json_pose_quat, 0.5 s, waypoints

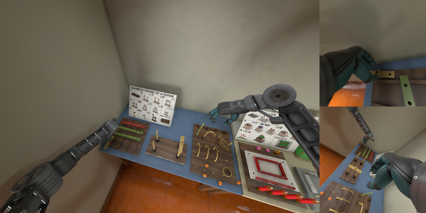R 536 -252 419, 0 -1 -100, 24 97 -1, 36, tips 15 21 124, 24 73 126, 7 72 126, -10 40 66. L 536 450 56, 1 -1 -100, 26 -97 1, 31, tips 15 -24 124, 24 -70 125, 6 -69 125, -10 -40 66. Base. Camera 237 7 855, 64 6 -76, 9 -100 0
{"right": {"position": [0.536, -0.252, 0.419], "rotation": [0.000, 0.123, 0.992, -0.004], "gripper": 0.036, "thumb": [0.015, 0.021, 0.124], "index": [0.024, 0.073, 0.126], "middle": [0.007, 0.072, 0.126], "ring": [-0.010, 0.040, 0.066]}, "left": {"position": [0.536, 0.450, 0.056], "rotation": [0.005, 0.991, 0.132, 0.005], "gripper": 0.031, "thumb": [0.015, -0.024, 0.124], "index": [0.024, -0.070, 0.125], "middle": [0.006, -0.069, 0.125], "ring": [-0.010, -0.040, 0.066]}, "base": [0.000, 0.000, 0.000]}

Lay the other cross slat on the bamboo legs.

{"right": {"position": [0.536, -0.253, 0.419], "middle": [0.006, 0.072, 0.126]}, "left": {"position": [0.537, 0.448, 0.027], "rotation": [-0.001, 0.991, 0.134, 0.003], "thumb": [0.015, -0.023, 0.124], "ring": [-0.010, -0.040, 0.065]}}
